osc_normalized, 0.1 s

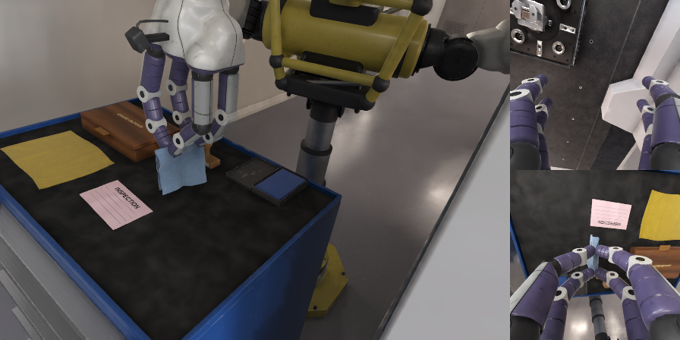R 793 -102 128, -2 -13 -99, -21 -97 13, 0, tips 30 -10 236, 29 14 236, -29 12 236, -29 -13 236. L 517 867 134, 0 0 -100, 0 -100 0, 202, tips 29 117 235, 29 -117 234, -29 -117 234, -29 117 234. Camera 1250 206 417, -79 -29 -54, -40 91 10

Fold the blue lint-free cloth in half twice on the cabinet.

[-0.002, -0.005, 0.000, 0.000, 0.000, 0.000, 1.00, 0.000, 0.000, 0.000, 0.000, 0.000, 0.000, 0.000, 0.000, 0.000, 0.000, 0.000, 0.000, 0.001, 0.000, 0.000, 0.000, 0.000, 0.000, -1.00, 0.000, 0.000, 0.000, 0.000, 0.000, 0.000, 0.000, 0.000, 0.000, 0.000, 0.000, 0.000]
